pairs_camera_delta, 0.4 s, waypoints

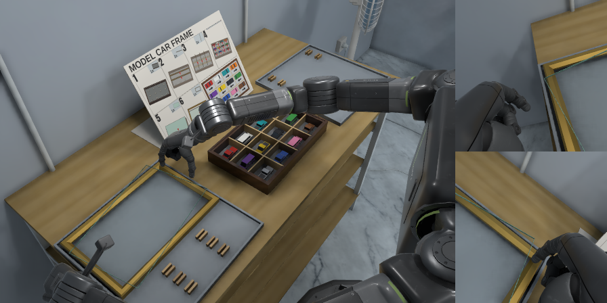R -142 46 1111, -7 80 59, -89 -31 33, 55, tips 15 -1 124, 15 94 126, 6 44 74, -10 40 66, -21 39 60. L -313 293 874, 15 47 87, 90 31 -32, 55, tips 15 1 124, 15 -95 125, 6 -44 74, -10 -40 66, -22 -39 60. Base. Camera 868, -1 -71 -71

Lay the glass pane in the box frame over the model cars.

R: position x=+1 y=+3 z=+2 grip=+1 thumb thumb_x=+0 thumb_y=+0 thumb_z=+0 index index_x=+0 index_y=+0 index_z=+0 middle middle_x=+0 middle_y=+0 middle_z=+0 ring ring_x=+0 ring_y=+0 ring_z=+0 little little_x=+1 little_y=+0 little_z=-1 | L: position x=+0 y=-1 z=+0 grip=-1 thumb thumb_x=+0 thumb_y=+0 thumb_z=+0 index index_x=+0 index_y=+0 index_z=+0 middle middle_x=+0 middle_y=+0 middle_z=-1 ring ring_x=+0 ring_y=+0 ring_z=+0 little little_x=+0 little_y=+0 little_z=+0 | base forward=+0 left=+0 turn_left=+0.0
